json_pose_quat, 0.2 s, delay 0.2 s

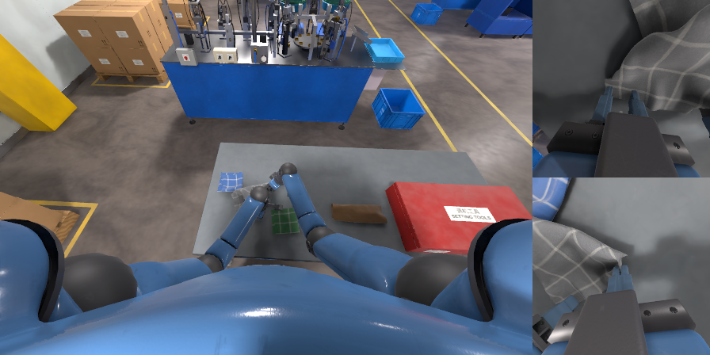R 565 -34 838, 18 27 -95, 71 -70 -7, 2. L 418 26 814, 0 0 -100, 93 -36 0, 32. Base. Head 0 58. Camera 99 0 1682, 53 0 -85, 0 -100 0
{"right": {"position": [0.565, -0.034, 0.838], "rotation": [0.092, -0.913, -0.374, -0.135], "gripper": 0.002}, "left": {"position": [0.418, 0.026, 0.814], "rotation": [0.001, 0.825, 0.566, 0.001], "gripper": 0.032}, "base": [0.000, 0.000, 0.000], "head": [-0.001, 1.013]}

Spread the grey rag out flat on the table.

{"right": {"position": [0.565, -0.034, 0.837], "gripper": 0.000}, "left": {"position": [0.418, 0.027, 0.811]}}
